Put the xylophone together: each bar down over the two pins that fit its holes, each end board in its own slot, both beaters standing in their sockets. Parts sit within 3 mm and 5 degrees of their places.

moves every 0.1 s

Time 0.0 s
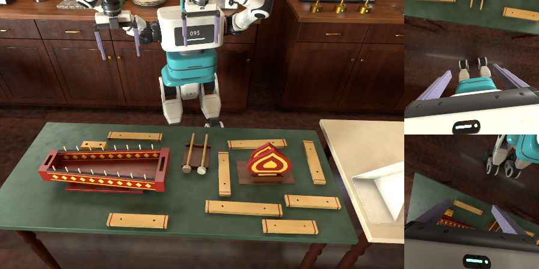C543 R415637517500600499597500522128e373594574 L498638552500600500402500478128e564602567

hold
R500498500 L500498500
R500493500e500493500 L500493500e500493500
R500487500e500486500 L500487500e500486500
R500481500e500481500 L500481500e500481500
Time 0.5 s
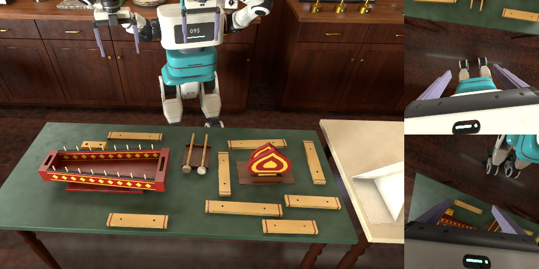C543 R415633517500600499598500522128e373591574 L498634552500600500402500478128e564599567

R500476500e501478500 L500476500e499478501
R500474500e502477500 L500474500e498477501
R500477500e501479500 L500477500e499479500
R500480500e500480500 L500480500e500480500
R500481500e500480500 L500481500e500480500
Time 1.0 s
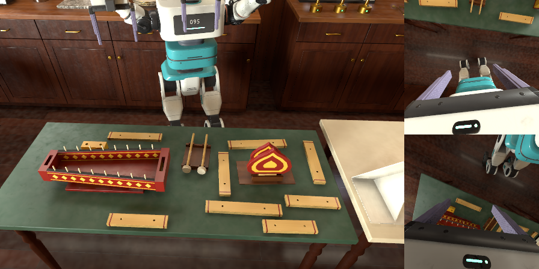C543 R415620517500600499597500522128e374579575 L498621552500600500402500478128e564587567

R500480500e500480500 L500480500e500480500
R500480500e500480500 L500480500e500480500
R500481500e500480500 L500481500e500480500
R500482500e499481500 L500482500e501481500
R500481500e499481500 L500481500e501481500
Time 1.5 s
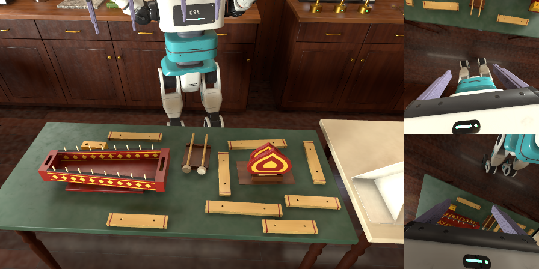C543 R415609518500600499597500522128e374568575 L498611552500600500402500478128e564576567

R500480500e500480500 L500480500e500480500
R500480500e500480500 L500480500e500480500
R500482500e499481500 L500482500e501481499
R500488500e497484500 L500488500e502484498
R500495500 L500495500
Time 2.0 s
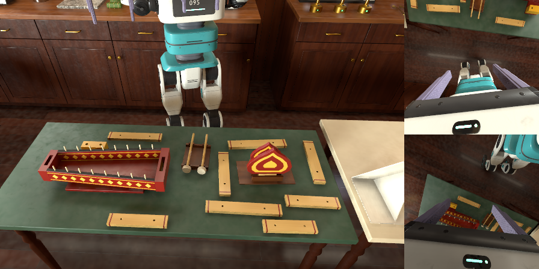C543 R415601518500600499597500522128e373558574 L498602552500600500402500478128e564566567

hold
hold
hold
L500499500
hold
B502500504
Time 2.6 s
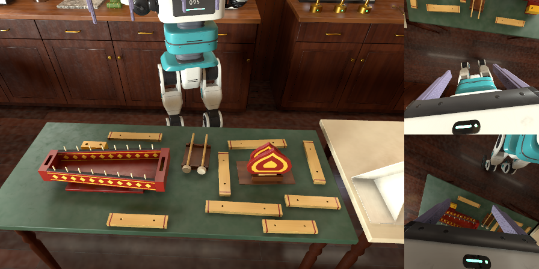C543 R415600517500600499597500522128e373557574 L498602552500600500402500478128e564565567

B507500511
B512500520
B517500528
B522501536
R501500499 L501500500 B527501543
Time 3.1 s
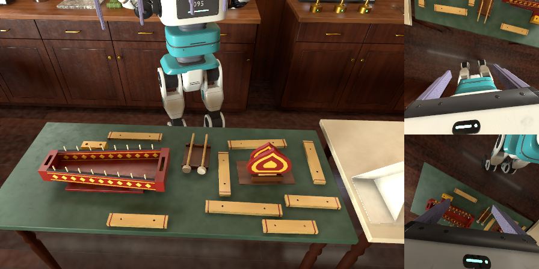C543 R429600503500600499595500532128e380557558 L507602546500600500405500468128e571565567

B531502551
B535502557
B538502563
R501500500 B541502568
B543503573
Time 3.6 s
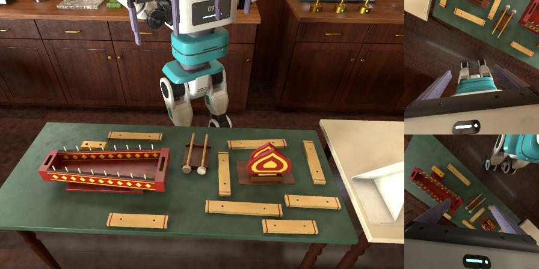C543 R466600475501600499585500553128e404557519 L532602535500600500415500447128e589565570

R502500500 B546504576
B548504579
B549503580
B549503581
B549504581
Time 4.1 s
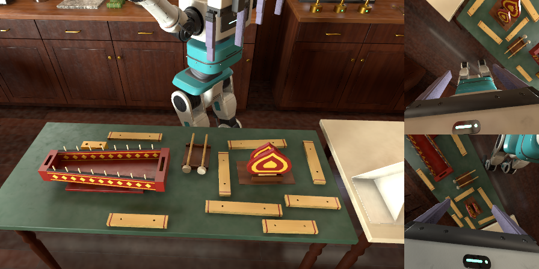C543 R523601452501600499565500576128e450557476 L568602529500600500435500424128e610565580

B548504581
B547504579
L500500501 B546503576
B544503572
B541503568
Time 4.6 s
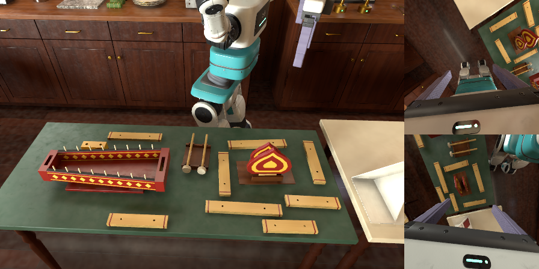C543 R581601448501600500540500592128e505557450 L601602535500600500460500408128e627565596

B537502563
B534502557
B530501550
R499500499 B526501543
B522501536
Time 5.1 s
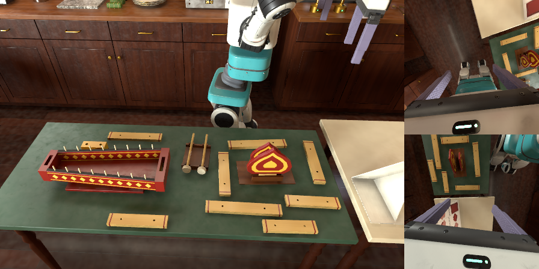C543 R619601455501600500521500598128e546557441 L622602544500600500479500402128e636565610

B517500528
B512500520
R498499500 L499499499 B507500511
R498499500 L499499499 B502500507
L499500499 B500500514
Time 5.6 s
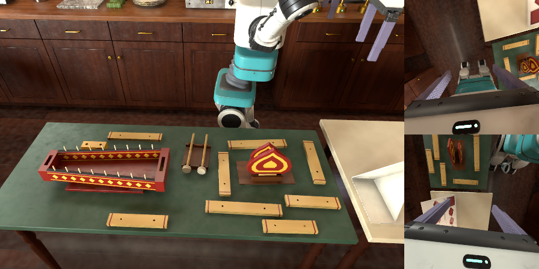C543 R629600458501600500515500599128e560557440 L627602548500600500484500401128e638565615

B500500527
B500500532
B500500524
hold
hold
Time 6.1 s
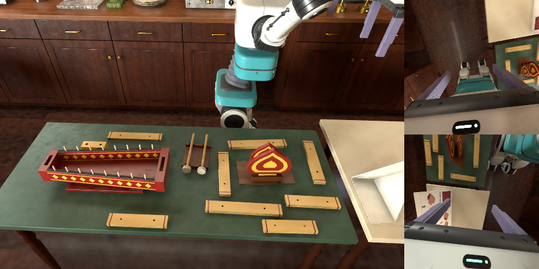C543 R637600465501600500507500600128e570557442 L628602554500600500492500400128e633565622

hold
hold
R500500500
hold
hold
